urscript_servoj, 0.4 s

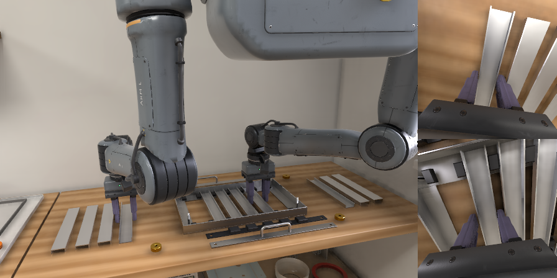R joints 0 0 -31 88 10 -88 19, 379 -55 19, 0 0 -100, -4 100 0, 40. L joints -7 -2 24 95 -26 -88 5, 363 357 18, 0 0 -100, -5 100 0, 37. Torso joints 728. Base. Camera -473 260 458, 95 -18 -26, -19 -98 -3
servoj([-0.0072, -0.0024, -0.5417, 1.5416, 0.1698, -1.5367, 0.3288]) # right
rq_move(146) # right
servoj([-0.1234, -0.0376, 0.4115, 1.6646, -0.4503, -1.5337, 0.0830]) # left
rq_move(154) # left
set_torso([0.728])
set_base([0.000, 0.000, 0.0000])

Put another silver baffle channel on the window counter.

servoj([-0.0059, -0.0005, -0.5454, 1.5473, 0.1709, -1.5416, 0.3304]) # right
rq_move(189) # right
servoj([-0.1260, -0.0356, 0.4087, 1.6620, -0.4493, -1.5283, 0.0847]) # left
rq_move(125) # left
